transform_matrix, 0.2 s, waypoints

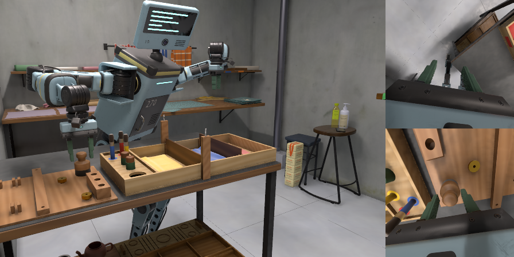R 192 -648 74, 0 0 -100, -59 -81 0, 52. L 402 165 257, 0 0 -100, -2 -100 0, 60. Base. Camera 927 -1371 377, -39 90 -21, 92 40 -1
right matrix: 0.811 -0.586 0.003 0.192 -0.586 -0.811 0.002 -0.648 0.002 -0.004 -1.000 0.074; gripper: 0.052
left matrix: 1.000 -0.017 -0.003 0.402 -0.017 -1.000 -0.002 0.165 -0.003 0.002 -1.000 0.257; gripper: 0.060
base: 0.000 0.000 0.000

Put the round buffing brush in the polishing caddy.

right matrix: 0.810 -0.587 0.005 0.192 -0.587 -0.810 0.000 -0.648 0.004 -0.003 -1.000 0.075; gripper: 0.047
